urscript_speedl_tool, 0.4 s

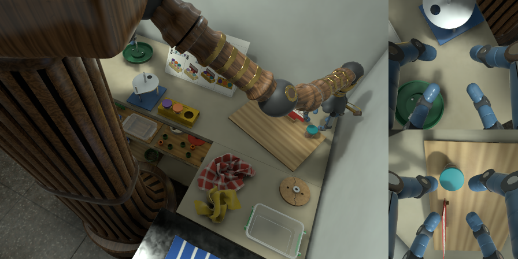R 588 950 711, -1 100 0, -100 -1 1, 68, tips 0 -44 179, 44 0 178, 0 44 179, -44 0 178. L -331 860 1097, 25 90 -36, -21 -31 -93, 72, tips 0 46 179, 46 0 179, 0 -45 179, -46 0 178. Base. Camera 1099, 2 83 56, 100 -3 0

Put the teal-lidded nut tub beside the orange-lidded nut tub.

speedl(in_tool([0.001, -0.008, 0.063, 0.00, 0.00, 0.00]), a=5) # right
rq_move(167) # right
set_thumb([0.000, 0.000, 0.000]) # right
set_index([0.000, 0.000, 0.000]) # right
set_middle([0.000, 0.000, 0.000]) # right
set_ring([0.000, 0.000, 0.000]) # right
speedl(in_tool([0.000, 0.000, 0.000, 0.00, 0.00, 0.00]), a=5) # left
rq_move(161) # left
set_thumb([0.000, 0.000, 0.000]) # left
set_index([0.000, 0.000, 0.000]) # left
set_middle([0.000, 0.000, 0.000]) # left
set_ring([0.000, 0.000, 0.000]) # left
set_base([0.000, 0.000, 0.000])
